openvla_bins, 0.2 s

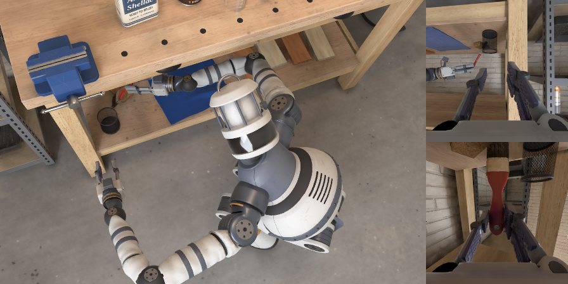R -324 -228 1663, -99 1 11, -3 93 -37, 29. L -381 89 1498, -30 -65 70, -95 25 -17, 40. Camera 1664, 8 -37 -93

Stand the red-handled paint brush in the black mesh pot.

137 128 126 128 128 128 0 128 128 128 128 128 128 85
